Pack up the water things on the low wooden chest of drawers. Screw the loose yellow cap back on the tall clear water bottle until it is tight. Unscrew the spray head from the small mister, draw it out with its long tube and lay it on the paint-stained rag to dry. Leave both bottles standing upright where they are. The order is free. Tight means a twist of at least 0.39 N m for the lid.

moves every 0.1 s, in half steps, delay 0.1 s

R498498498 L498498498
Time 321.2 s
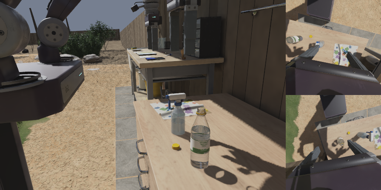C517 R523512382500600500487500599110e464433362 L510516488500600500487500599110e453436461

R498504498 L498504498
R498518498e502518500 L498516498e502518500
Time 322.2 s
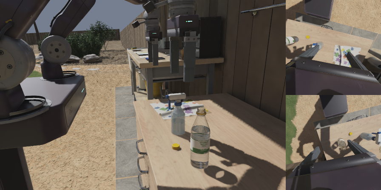C517 R523530382500600500487500599110e464450362 L510535488500600500487500599110e453453461

hold
hold
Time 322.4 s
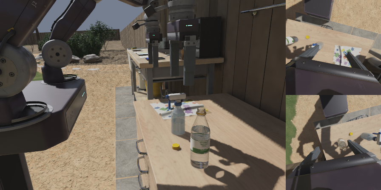C517 R523530382500600500487500599110e464452362 L510535488500600500487500599110e453455461

L498500498
hold
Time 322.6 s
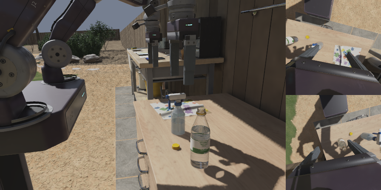C517 R523530382500600500487500599110e464452362 L510535488500600500487500599110e453455461

R500500500500498500497
R499506508500482500500 L493504491496488498500
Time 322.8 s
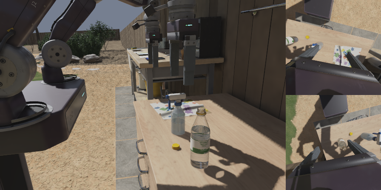C517 R524530382500600500485500599110e464452362 L510535488500600500486500599110e453455461

R496516519500460500490 L486512481492470497500
R496528533500436500500 L481518474487456495500
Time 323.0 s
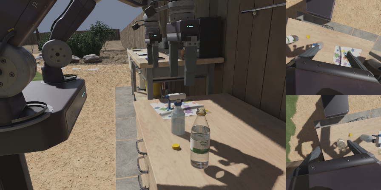C517 R523532384500600500473500596100e464452363 L508536487501600497477503597110e452454461

R497536547502416500494 L476522468483444494500
R498540551502406500500 L474524465481436496500
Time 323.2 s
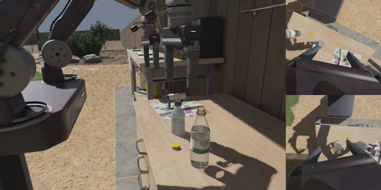C517 R523537390499600500438500579094e466454365 L506540482505599490452511587110e449452460

R498538551502404498494 L474528463478434499500
R496538549502404498500 L471528461474432501500
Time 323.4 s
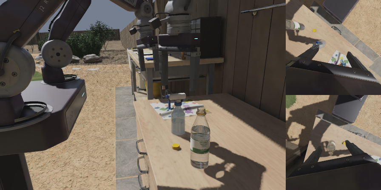C517 R523540395500600500420500559088e467456368 L504542479508599485437516576110e447450460

R494540549500404500494 L469528461474432503500
R494540549500404500500 L469528461473434507500
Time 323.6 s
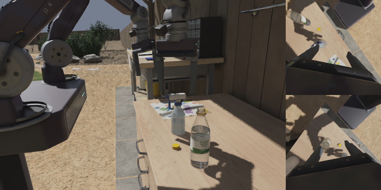C517 R522545400500600500404500527082e469458371 L501545475512597479420522556110e445449460

R494540549502404500494 L471528461471434507500
R496540551502404500500 L471528461471434509500
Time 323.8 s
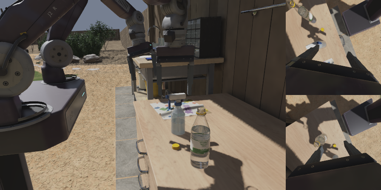C517 R522549405499600500400499492076e470461375 L498549471515595471408524532110e443449461

R498538551502404500494 L471526459469436514500
R499538548502404498500 L473524459468438516500
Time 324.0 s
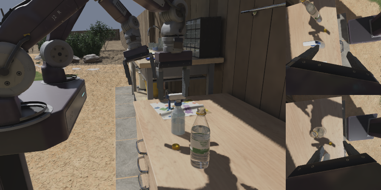C517 R522555412499600500414499450070e472464378 L494553466519591463402521500110e442449462

R499542548502404498494 L473524459466438518500
R501556546502404500500 L473524461468442518500
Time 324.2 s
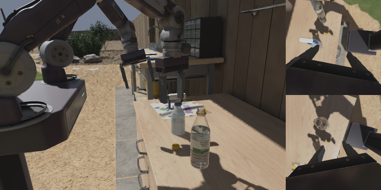C517 R522558416500600499430499429064e473468382 L492555463522588458403515481110e442449463

R505574544502406500496 L474524465468446520500
R508594535502418500500 L478522470472456517500
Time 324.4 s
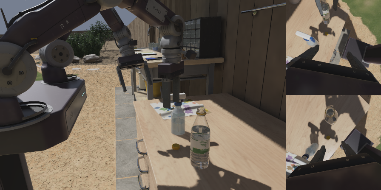C517 R522566421499600499459499409060e475474386 L490557459525585453409505460110e442450465

R513608525502432498497 L483516476478466515500
R514614517502446498500 L488510483487480510500
